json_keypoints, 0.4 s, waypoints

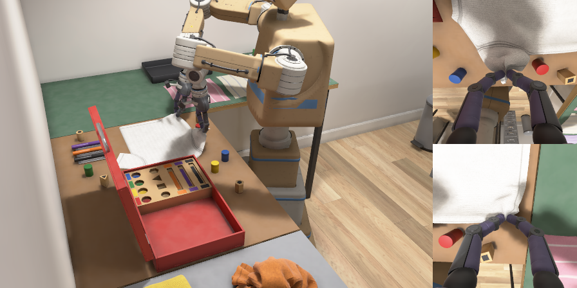R 401 -153 45, 25 12 -96, 42 -91 0, 1, tips 0 -7 147, 0 10 147. L 282 16 77, -9 -4 -100, 42 -91 0, 1, tips 0 10 147, 0 -7 147. Base. Camera 209 1382 905, 1 -83 -55, -100 -3 1
{"right": {"points": [371.1, -167.3, 160.7, 396.6, -143.7, 45.3, 405.3, -162.4, 45.3], "thumb": [0.0, -7.2, 146.8], "index": [0.0, 10.0, 146.8]}, "left": {"points": [292.6, 20.7, 196.4, 286.6, 6.7, 76.9, 277.8, 25.5, 77.0], "thumb": [0.0, 10.3, 146.7], "index": [0.0, -7.2, 147.2]}, "base": [0.0, 0.0, 0.000]}

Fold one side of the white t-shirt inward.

{"right": {"points": [399.3, -154.5, 175.1, 417.8, -135.0, 57.8, 426.3, -153.1, 57.8], "thumb": [0.0, 3.1, 142.1], "index": [0.0, -2.5, 141.5]}, "left": {"points": [339.8, 43.3, 217.5, 332.7, 29.6, 98.1, 324.3, 47.7, 98.2], "thumb": [0.0, -8.0, 137.7], "index": [0.0, 19.0, 132.6]}, "base": [0.4, 0.0, 0.000]}
